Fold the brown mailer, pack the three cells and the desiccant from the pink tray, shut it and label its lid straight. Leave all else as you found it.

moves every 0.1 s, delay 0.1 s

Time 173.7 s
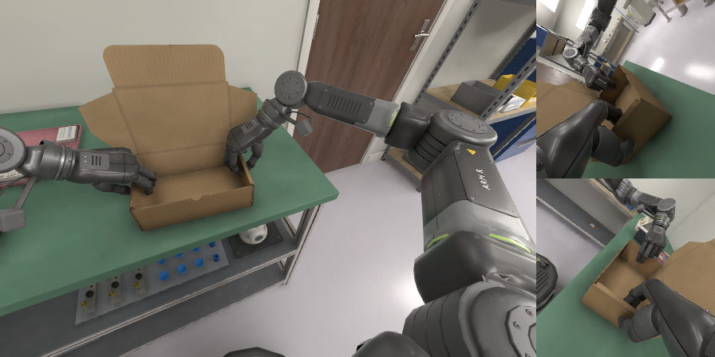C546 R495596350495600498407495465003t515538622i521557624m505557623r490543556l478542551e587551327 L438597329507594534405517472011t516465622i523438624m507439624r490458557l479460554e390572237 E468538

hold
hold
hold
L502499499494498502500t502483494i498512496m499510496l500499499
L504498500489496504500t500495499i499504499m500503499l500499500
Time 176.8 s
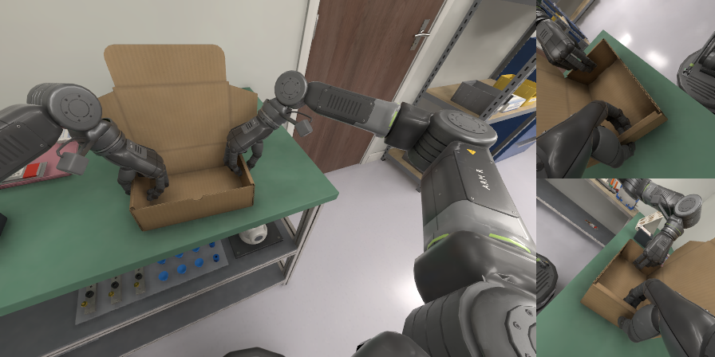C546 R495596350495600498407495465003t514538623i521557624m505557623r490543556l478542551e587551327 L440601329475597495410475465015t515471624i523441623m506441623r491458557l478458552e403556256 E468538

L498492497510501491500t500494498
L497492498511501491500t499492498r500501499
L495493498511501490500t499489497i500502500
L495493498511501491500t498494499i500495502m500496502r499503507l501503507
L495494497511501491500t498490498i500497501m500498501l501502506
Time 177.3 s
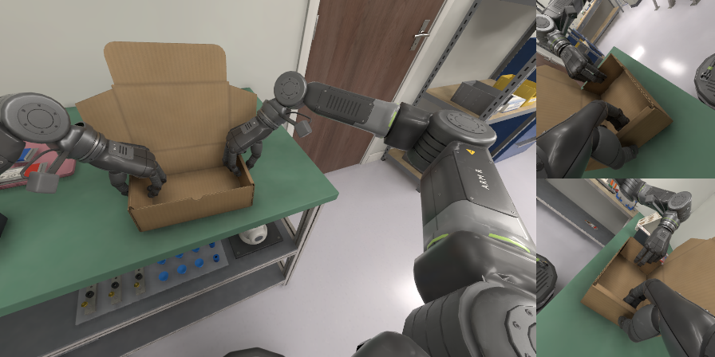C546 R494596350495600498407494465003t514539622i521557624m505558624r490543556l478542551e587551327 L441598329489599511406493466021t518476624i524440624m506441623r490457559l478458553e396561248 E468538

L495494497512501491500t498484496i499502499m500501500r500502503l501501503
L495498496513502489500t501474492i498511496m500509496r500500497l500499498
L494500496514502489500t503464486i497517494m500514494r500500497
L493501497512501491500t503463485r500500497l500500498
L493500498508500494500t501462484i499510496m499507497r500500497l501499498
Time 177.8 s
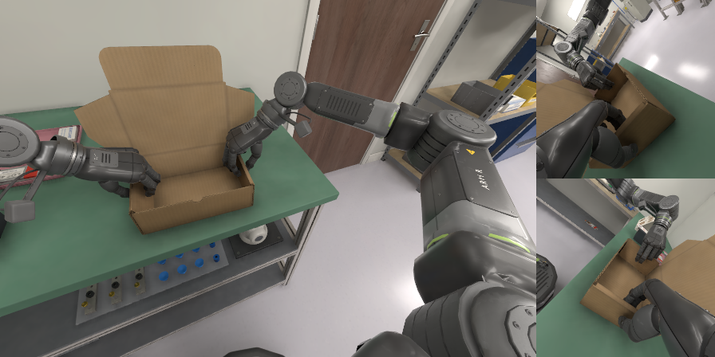C546 R495597350495600498407495465003t514539622i521557624m505558624r490543556l478542551e587551327 L440597329503595530405512470009t518469624i522445622m506446621r489457563l478460556e391568240 E468538

Lt501470487i499510496m499508496r500499498l501499498
L499500499i499511496m499510496r500499498l500499498
Lr500499498l500500498
Lt501473488i499512495m499511495r500500498l500500498
L501500500
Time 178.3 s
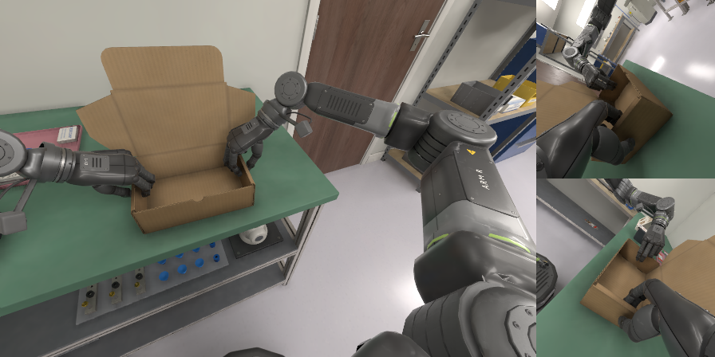C546 R495597350495600498407495465003t514539622i521557624m505557624r490543556l478542551e587551328 L439598329506594534406517471004t517464623i522445623m506445623r490455560l479459553e390572236 E468538

hold
Lr500501498l500499499
hold
hold
L501503500500498500500
L502506500500497500500r500500498e498500498
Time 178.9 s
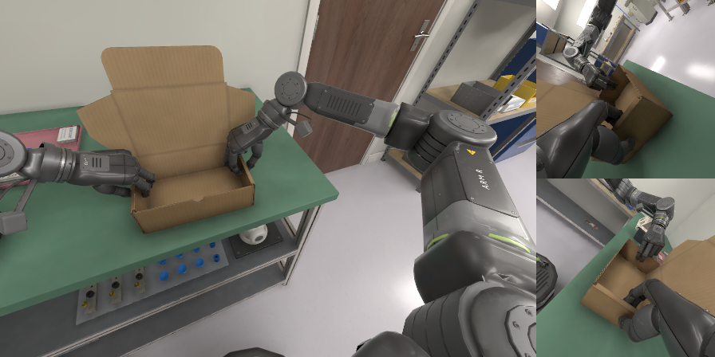C546 R495597350495600498407495465003t514539622i521557624m505557624r490543556l478542551e587551328 L439598329506594534406517471004t517464623i524445623m505445623r490456558l478458551e390572236 E468538

L502509499
L502512500500499500500
L503514500
L503516500t501480492i498508497m500508496
L503517500t500493498i499502499m500503499
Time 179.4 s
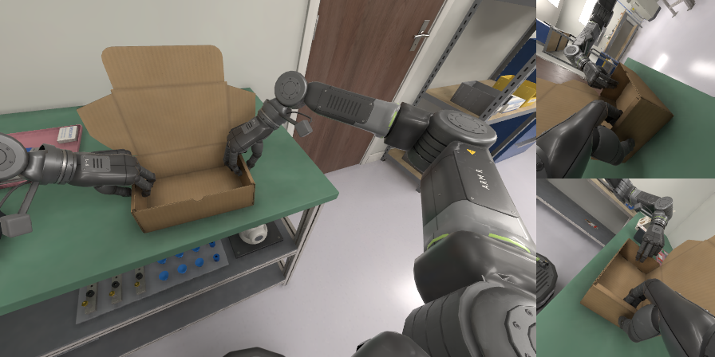C546 R495596351495600498407495465003t514539622i521557624m505557624r490543556l478542551e587551328 L439598329505593536407518468003t516464623i524446623m505445622r490456556l478458551e389571236 E468538

L504518500t500501500i500499500m500499500r500500501
L504518500i501498500m500498500r500500501
L504518500t500500499i501497500m500497500r500500501
Lt501499499i500497500m500497500
Lt501499499m500497500
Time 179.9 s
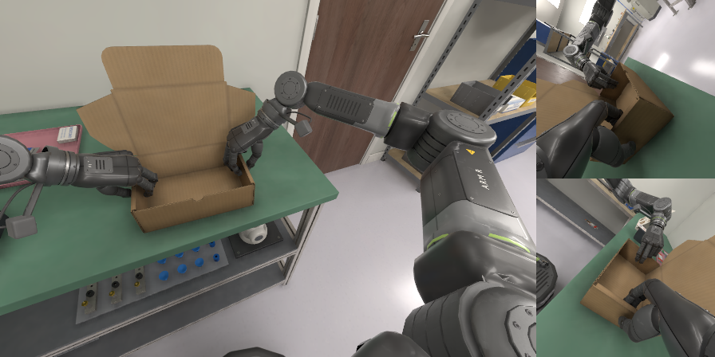C546 R495596351495600498407495465003t514539622i521557624m505557624r490543556l478542551e587551328 L439599330505593537407518468010t516469624i524445623m506444622r490456555l478458551e389572236 E468538

hold
L502516499t500497499
hold
Lt500496499
Lt501495499r500500503
L501513498
L500508498495501500500t501494499
L499502499491500500500r499499504
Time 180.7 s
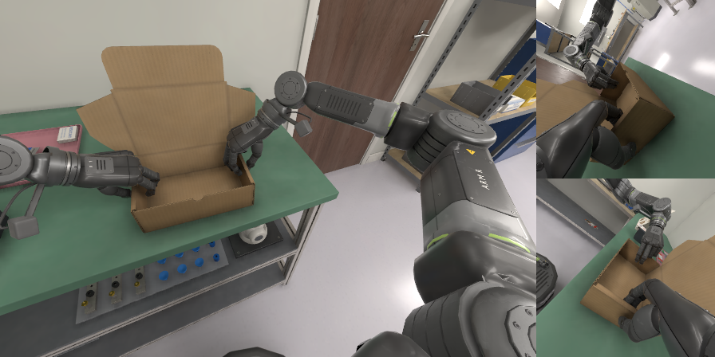C546 R495596351495600498407495465003t514539622i521557624m505557624r490543556l478542551e587551328 L440599330505593537407518468014t516471623i523442623m506441622r490456555l478458551e389572236 E468538

L499495500486499500500t501494499
R501503499 L498492502483499501500
L499490502481499501500r500500502
L499491501482499501500
L500494501485499500500t500497498r500500499
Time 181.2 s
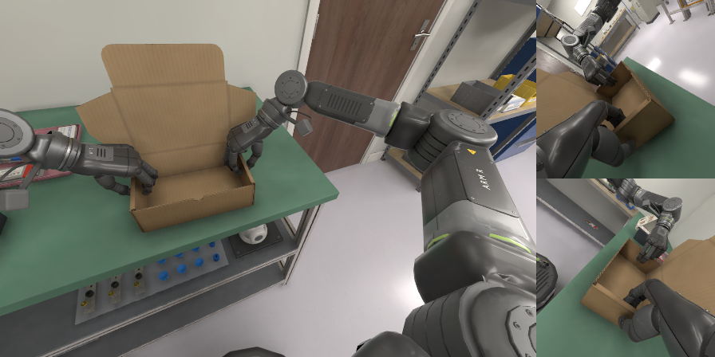C546 R495596350495600498407495465003t514539622i521557624m505557624r490543556l478542551e587551327 L439597329505598517407511464010t517467623i523442623m506441622r489455558l478458551e392566243 E468538

Rt504524488m500487494 L500498501490500499500
hold
Lr500500499
hold
Lt498502502i500494502m501496502r501504508l501503508
Lt499499501i500496502m501498502r501504507l501503507
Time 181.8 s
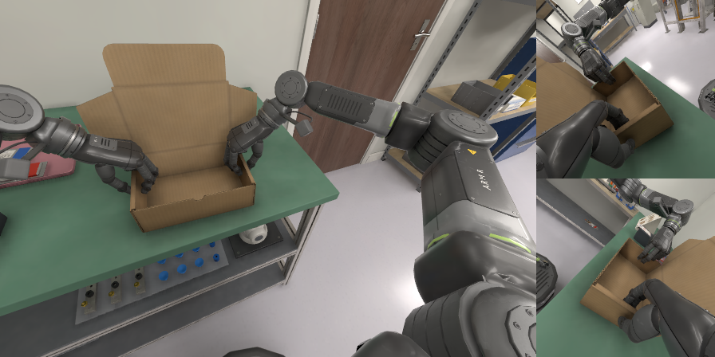C546 R495596350495600498407495465003t514538622i521556624m506557624r490543556l478542551e587551327 L439596329506600502407506463009t517466621i523442623m506441622r489455557l478458551e396563248 E468538

Lt498505503i500494502m501495503r500502504l500501504
L499499499t499505502r500500502l500500502
L499500498r500500502l500500502
Lt500501500
Lr500501501
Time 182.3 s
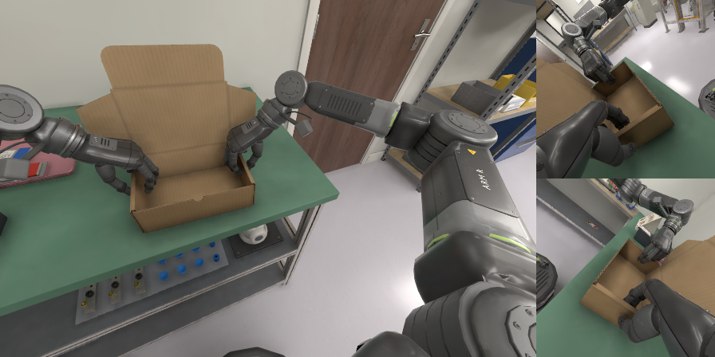C546 R495596350495600498407495465003t514538622i521557624m506557624r490543556l478542551e587551327 L439595329506600502407506463021t515471625i524435625m507435626r490459565l479461558e396563248 E468538

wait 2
E502500
E515498
E540493
E573488
E607482
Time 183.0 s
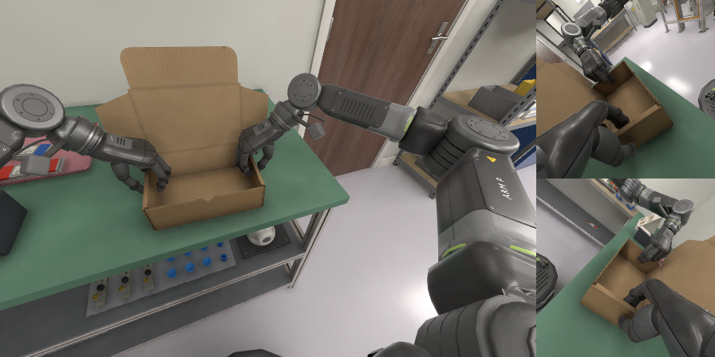C546 R505596350495600498404495472003t514538622i521557624m506557624r490543556l478542551e595551320 L447596333506600502405506470021t515471624i524435625m507435626r490460566l479461559e398563256 E473537

E634478
E651475
E657475
E652475
L499499500 E637478
